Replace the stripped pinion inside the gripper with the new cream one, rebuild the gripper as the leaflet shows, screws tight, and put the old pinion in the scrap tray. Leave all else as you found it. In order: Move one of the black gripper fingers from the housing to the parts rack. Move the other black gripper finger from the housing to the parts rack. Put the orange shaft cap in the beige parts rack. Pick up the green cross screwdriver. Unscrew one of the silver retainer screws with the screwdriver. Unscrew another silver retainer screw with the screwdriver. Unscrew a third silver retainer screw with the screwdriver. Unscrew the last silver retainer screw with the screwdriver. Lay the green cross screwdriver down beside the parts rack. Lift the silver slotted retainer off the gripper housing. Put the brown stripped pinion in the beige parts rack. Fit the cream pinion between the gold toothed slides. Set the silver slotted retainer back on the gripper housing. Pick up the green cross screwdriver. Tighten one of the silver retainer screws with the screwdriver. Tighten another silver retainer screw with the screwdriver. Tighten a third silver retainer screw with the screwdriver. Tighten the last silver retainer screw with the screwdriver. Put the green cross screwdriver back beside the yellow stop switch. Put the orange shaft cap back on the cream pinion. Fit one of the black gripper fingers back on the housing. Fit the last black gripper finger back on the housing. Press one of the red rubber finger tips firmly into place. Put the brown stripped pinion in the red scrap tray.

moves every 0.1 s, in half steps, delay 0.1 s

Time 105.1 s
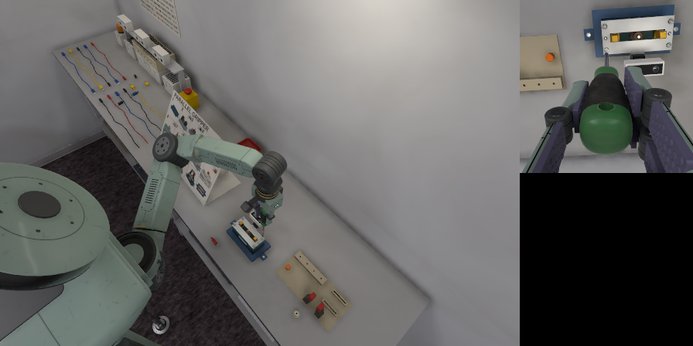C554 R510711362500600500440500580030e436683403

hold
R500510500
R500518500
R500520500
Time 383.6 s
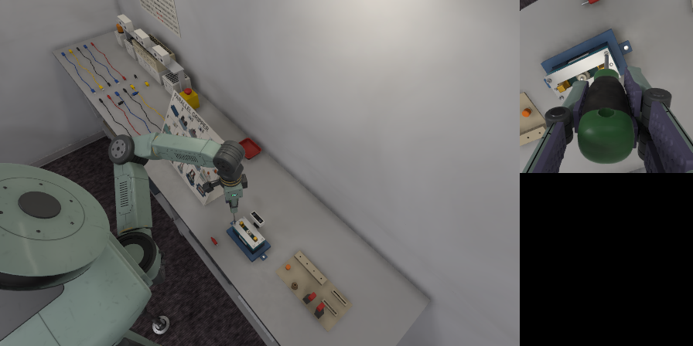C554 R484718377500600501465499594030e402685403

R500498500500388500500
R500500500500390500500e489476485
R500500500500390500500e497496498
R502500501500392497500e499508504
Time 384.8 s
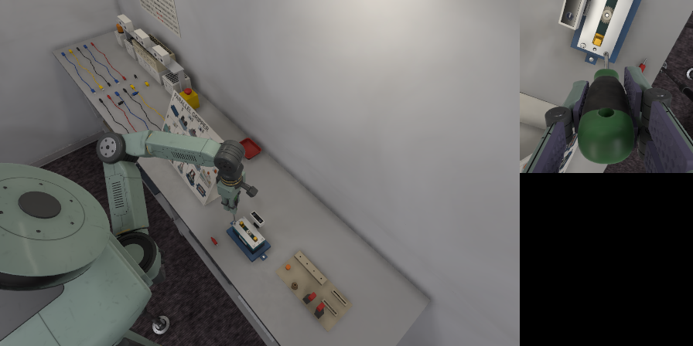C554 R484718377500600500462500408030e398676398

R500500500500390500500e498498499
R500500500500392500500e498494496
R498500499500390500500e500500500
R500500500500388500500e499502502
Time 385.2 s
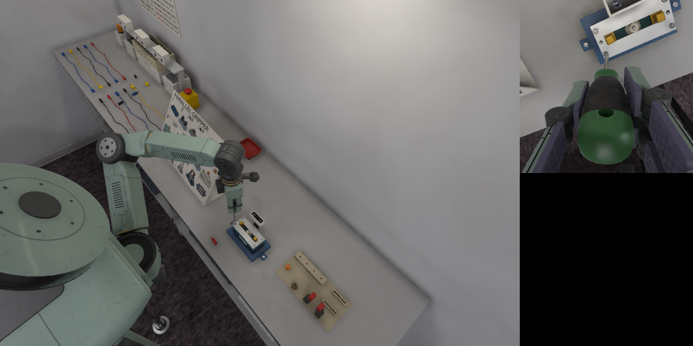C554 R484718377500600500538500408030e398675398

R500500500502390501500e500498500
R500500500502388501500e500496497
R500498500500388500500e502508504
R500500500500396500500e500504503
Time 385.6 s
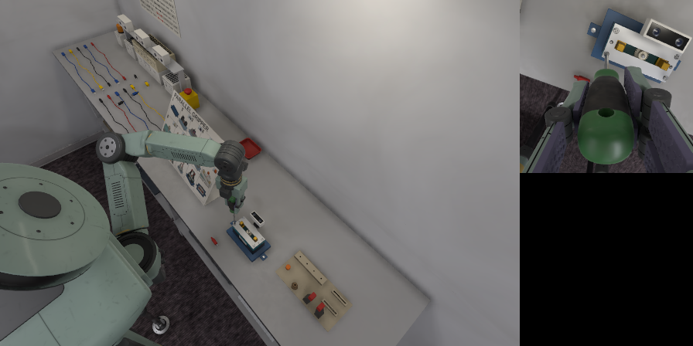C554 R484718377500600500593500463030e398675398

R500506500500436500500
R500510500500474500500
R500508500
R500504500500500500500
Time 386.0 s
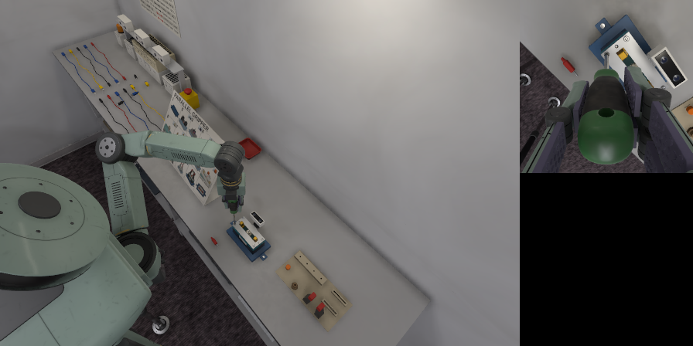C554 R484719377500600500600500502030e398675398

hold
hold
R500506503500516500500
R500508503500536500500
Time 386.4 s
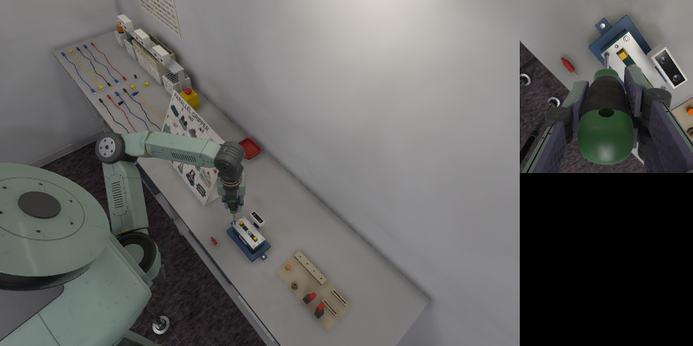C554 R484719377500600500600500501030e398675397

R500508503500566500500
R500508503500592500500e523560533
R500508503500606500500e520550527
R502508501500608500500e508526513
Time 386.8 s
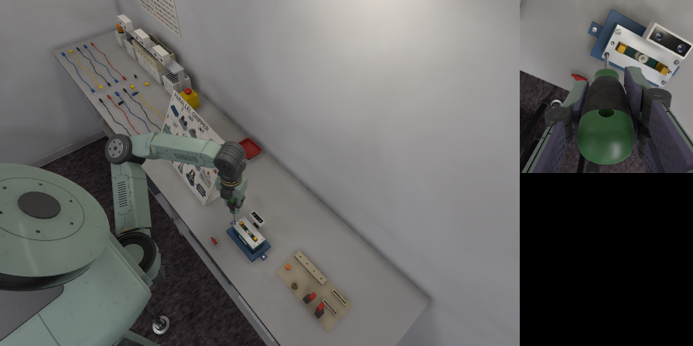C554 R484719377500600500587500451030e401682402

R500508500500608500500e498508503
R502508501500610500500e494498498
R502508501500612500500e499504502
R502508501500610500500e499510504
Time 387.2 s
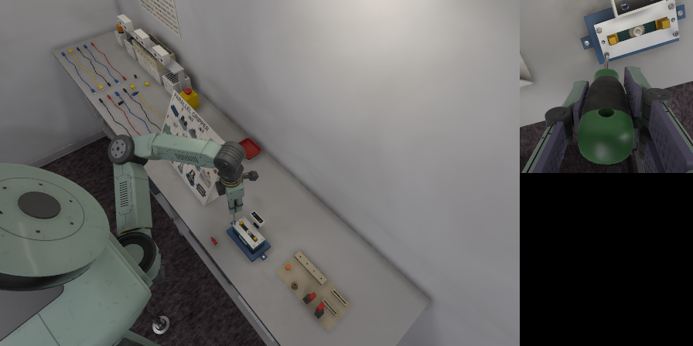C554 R484719377500600500529500404030e402685403

R502508501500608500500e497502500
R500508503498610499500e492498497
R499508502500610500500e498508503
R500508500500608500500e500508503
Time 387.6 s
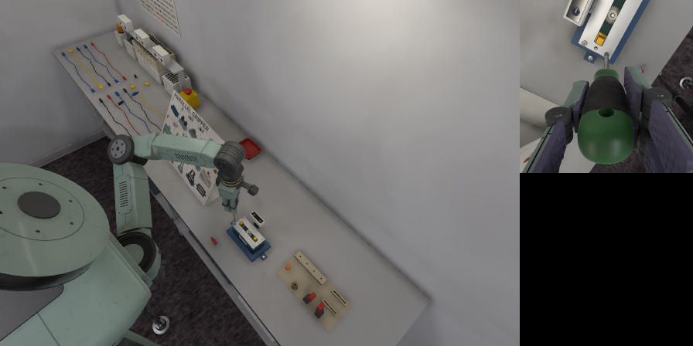C554 R484719377500600500454500411030e402685403

R502508501499606502500e500500500
R502508501499608502500e498498499
R500508500500608500500e499504502
R500508500500608500500e499506502
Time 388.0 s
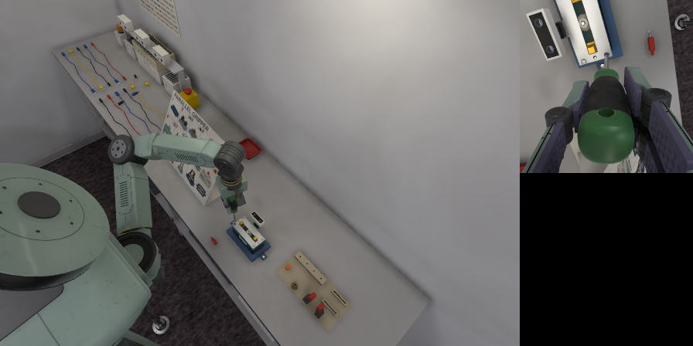C554 R484719377500600500405500468030e402685403

R500508500499608502500e500506503
R502508501499608502500e502502501
R499508502500610500500e497498498
R499506502500610500500e500508503
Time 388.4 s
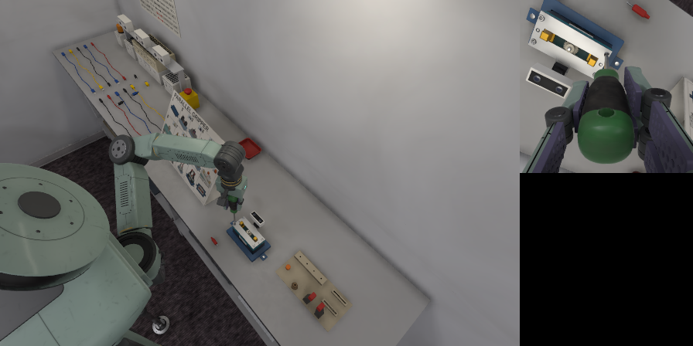C554 R484719377500600500409500542030e402685403

R500506500500610500500e502508504
R502506501502610501500e501496498
R502506501502610501500e505512506
R499506502500602500500
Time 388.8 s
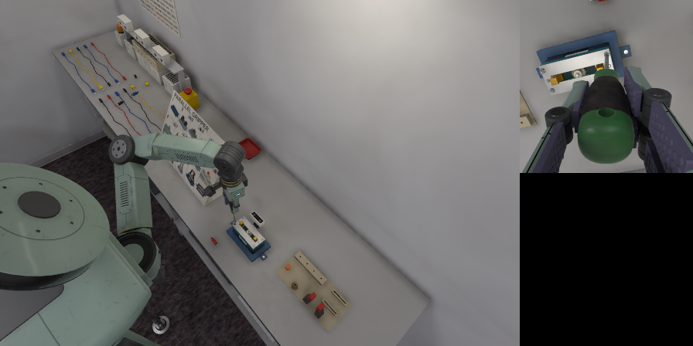C554 R484719377500600500465500594030e402685403

R499500502500566500500
R500494500500522500500
R498492499502462501500e485468487
R498494499502416501500e472442473
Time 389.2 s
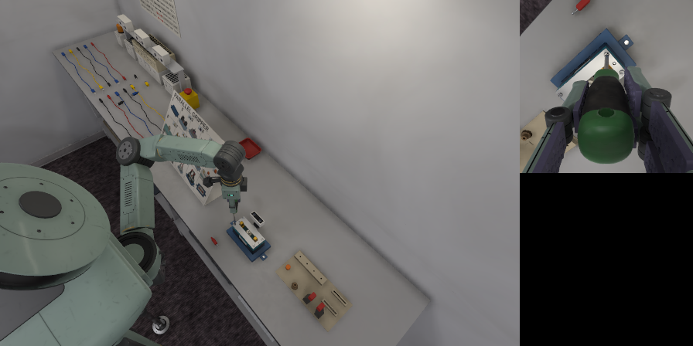C554 R484718377500600500498500600030e405691406

R500498500500396500500
R500500500501392498500e477456474
R500498500501390498500
R500500500500392500500e486476485
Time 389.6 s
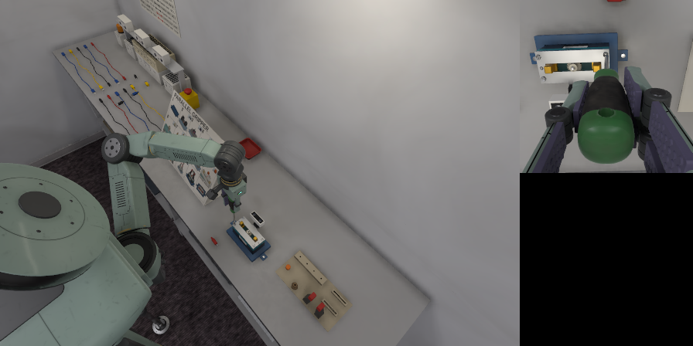C554 R484718377500600501431499572030e400679400

R500498500498392499500e497498498
R502500501500390497500e499508504
R500500500500392500500e497500500
R500500500500388500500e500496497
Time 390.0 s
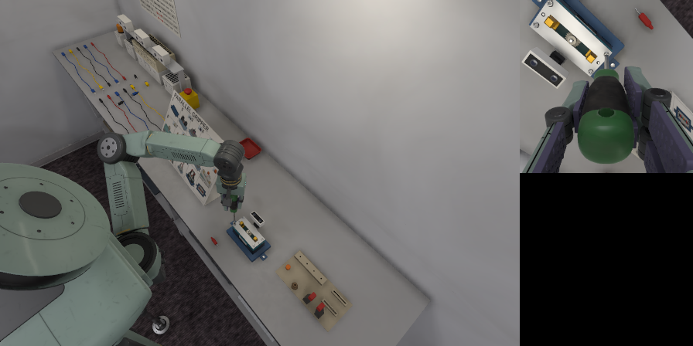C554 R484718377500600500400500502030e398677398

R500500500500390500500e500500500
R500500500500390500500e500504503
R500500500500390500500e500498500
R500500500500388500500e500496497
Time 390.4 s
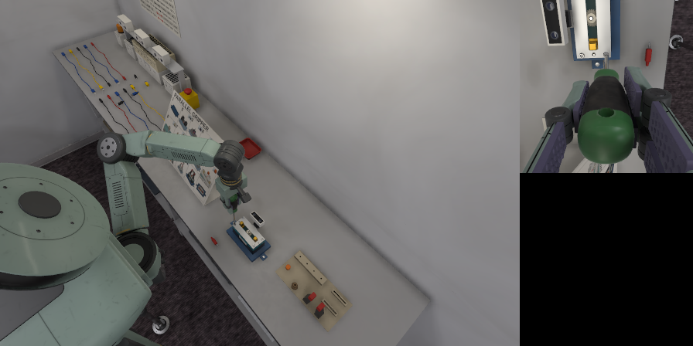C554 R484718377500600500428500430030e398676398

R500498500500388500500e500500500
R500500500500388500500e502504501
R500500500502392501500e501498498
R500500500502388501500e500494497
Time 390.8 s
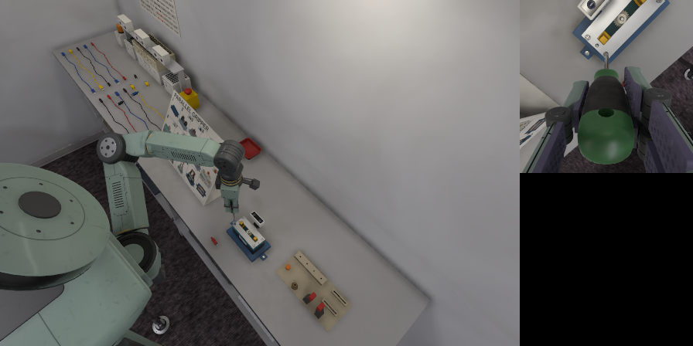C554 R484718377500600500501500400030e398676398

R500498500500392500500e500500500
R500500500501390498500e499504502
R500500500500392500500e498498499
R500500500500390500500e500494497
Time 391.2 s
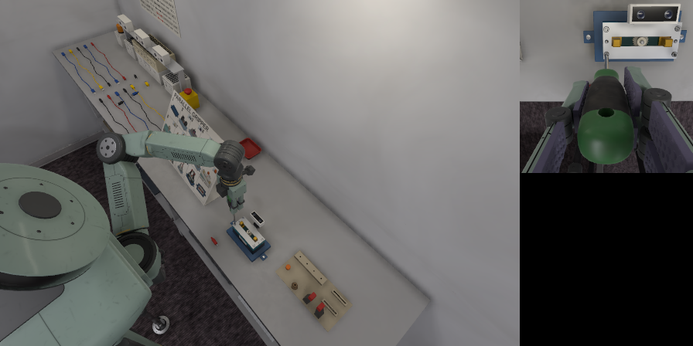C554 R484718377500600501571500430030e398676398

R500498500500388500500e498496499
R498500499500398500500e499504502
R498506499500436500500
R500512500500472500500
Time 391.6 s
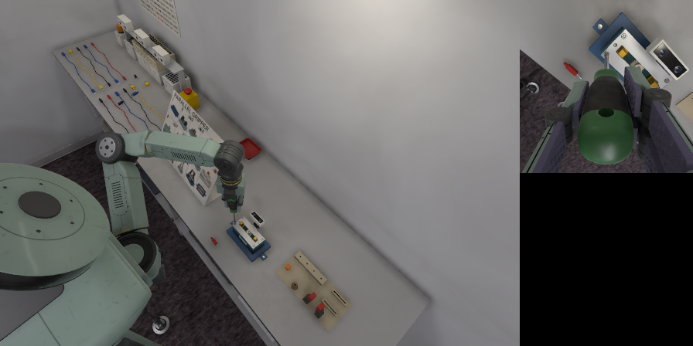C554 R484718377500600500600500497030e398675398

hold
R500504500
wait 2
R502506501500516500500e506518512
R500508503500536500500
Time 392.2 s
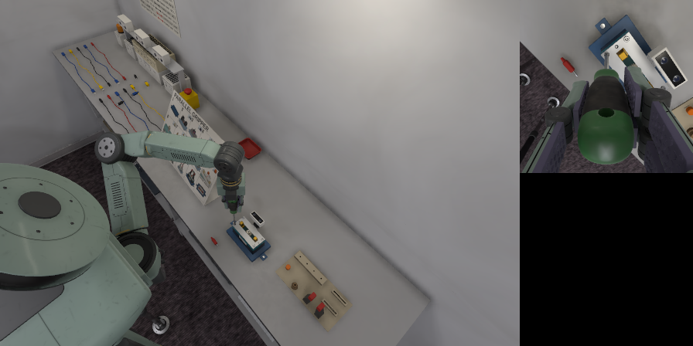C554 R484719377500600500600500502030e398675397

R502508504500568500500
R500508503500592500500
R502508501500604500500e517544524
R502508501500608500500e506524512
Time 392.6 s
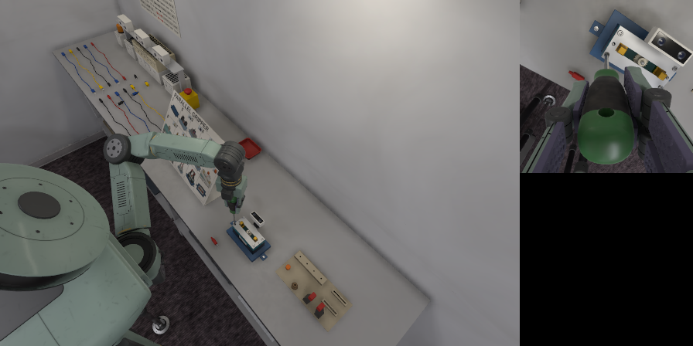C554 R484719377500600500592500460030e401683402

R502508501500608500500e500508503
R502508501500610500500e494498498
R500508503500608500500e498506503
R499508502500610500500e499510504
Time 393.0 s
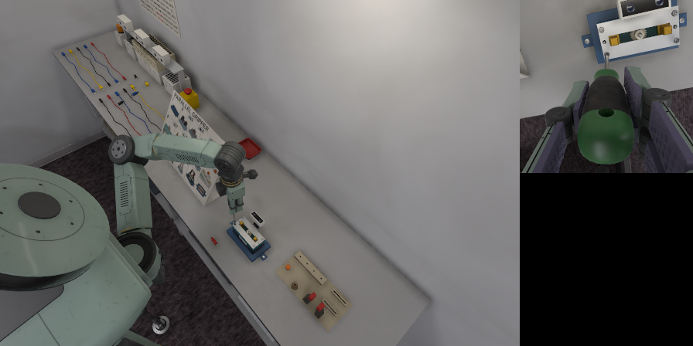C554 R484719377500600500539501408030e402685403

R500508500500608500500e497504500
R502508501500608500500e495496497
R502508501499610502500e500504503
R502508501499608502500e500506503
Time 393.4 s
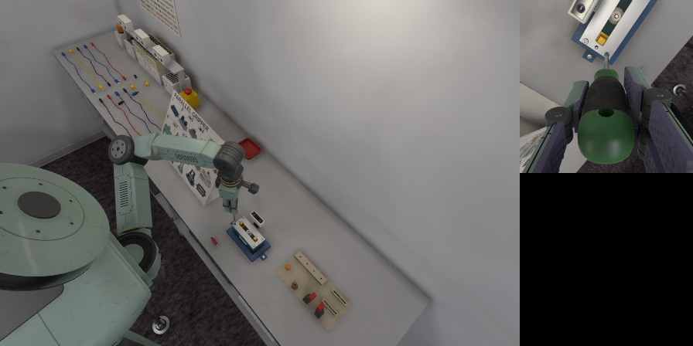C554 R484719377500600500463501407030e402685403

R500508500500610500500e498500499
R500508500500610500500e496500499
R500508500500610500500e497502500
R500508503499608502500e502504501
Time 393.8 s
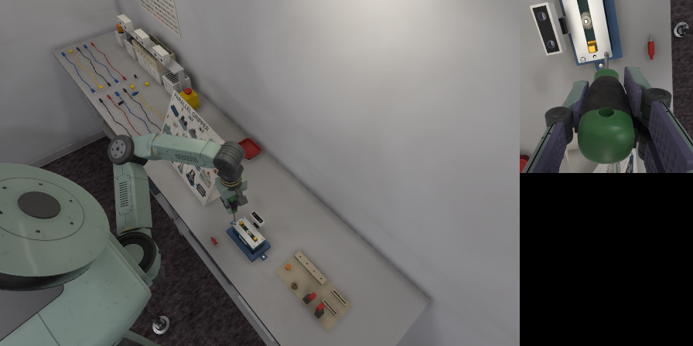C554 R484719377500600500409501460030e402685403

R500508503499610502500e500506503
R500508500500610500500e500506503
R500508500502608501500e503504502
R500508500502608501500e502504501
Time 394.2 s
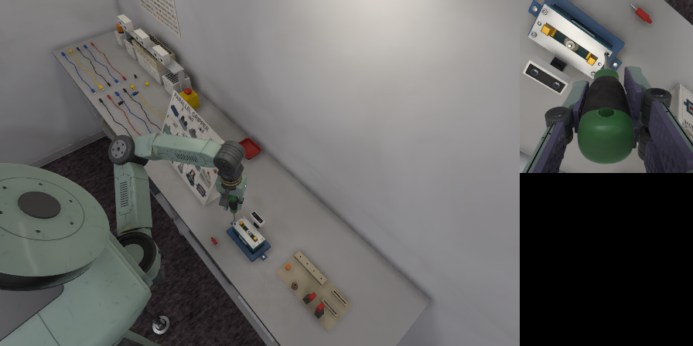C554 R484719377500600500406500534030e402686403

R500508503500610500500e500502500
R500508503500612500500e497496498
R500506503502610501500e505512506
R500506500502604501500
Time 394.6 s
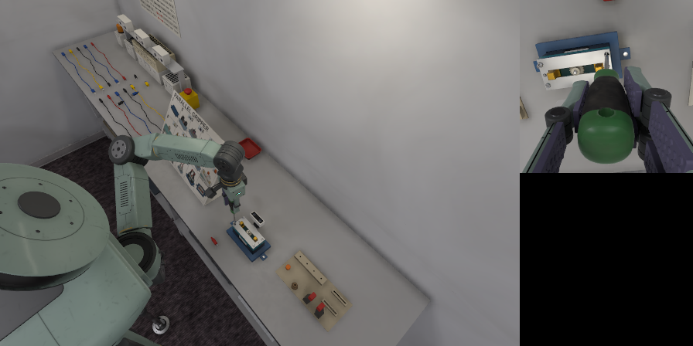C554 R484719377500600500456501590030e402686403

R500500500502566501500
R500494500500518500500
R498492499500462500500e485470487
R498494499501418498500e472446473
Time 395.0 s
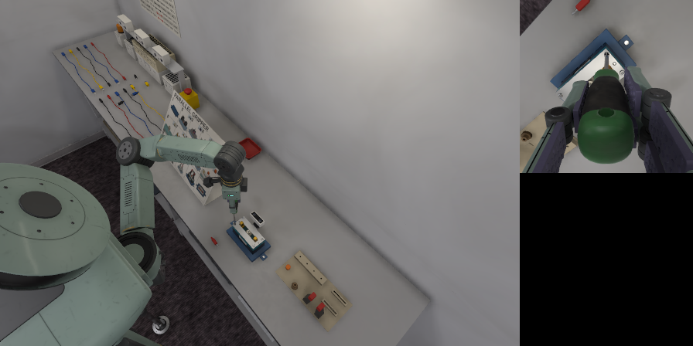C554 R484719377500600500501500600030e405690406

R500498500503394500500
R500500500500388500500e478452472
R500500500498388499500e481460475
R499500502498388499500e487476484
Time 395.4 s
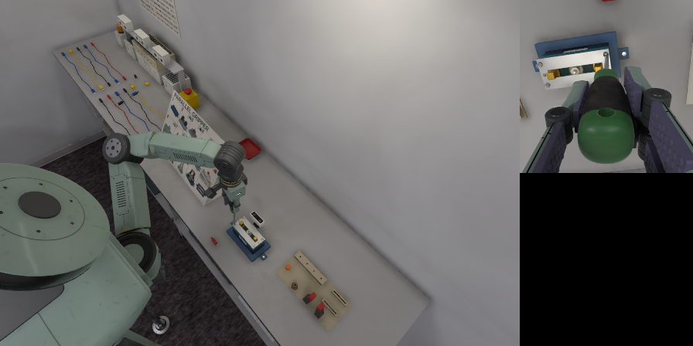C554 R484718377500600501439499579030e400679400

R499498502500392500500e497496498
R500498500501392498500e503504502
R501500498501390498500e501498498
R500500500500388500500e500494497
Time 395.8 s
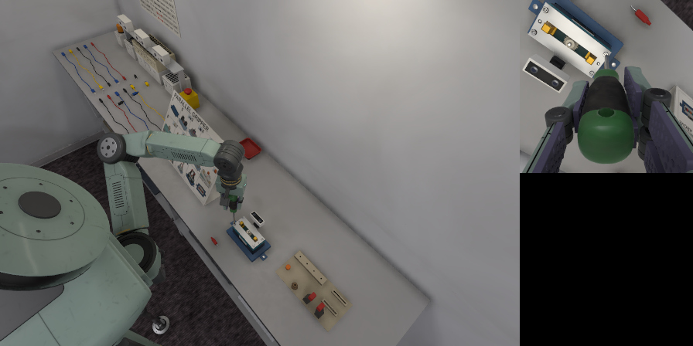C554 R484718377500600500401500512030e398677398

R500500500500390500500e502500501
R500500500500390500500e503504502
R500500500500390500500e500500500
R500498500500388500500e498496496
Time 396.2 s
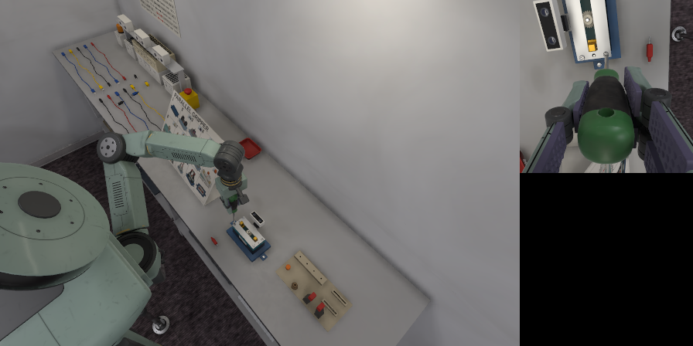C554 R484718377500600500422500438030e398676398

R500500500500390500500e500500500
R500500500500390500500e500504503
R500500500500392500500e498498499
R500500500500390500500e498496496
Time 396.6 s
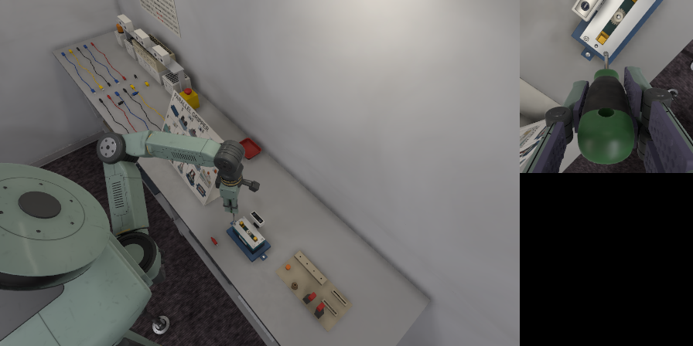C554 R484718377500600500490500400030e398676398

R500500500500390500500e500500500
R500500500500388500500e500502503
R500500500502390501500e500498500
R500500500502390501500e500496497
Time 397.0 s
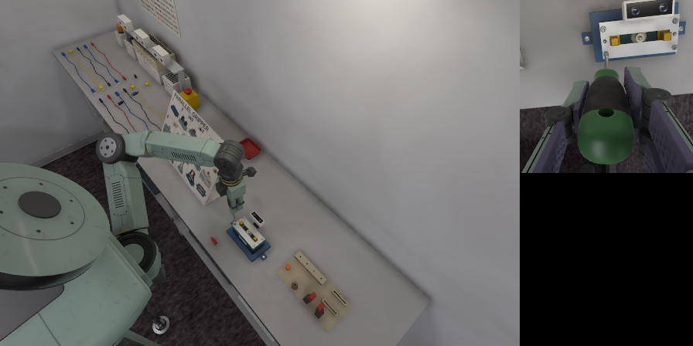C554 R484718377500600500564500423030e398676398

R500498500500388500500e500498497
R500500500500396500500e499502502
R500506500500434500500
R500510500
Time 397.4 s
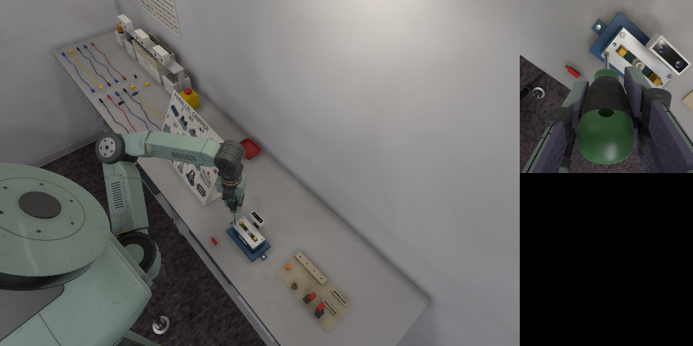C554 R484718377500600500600500490030e398675398

R500508500500496500500
Re499508504
R500504500
hold
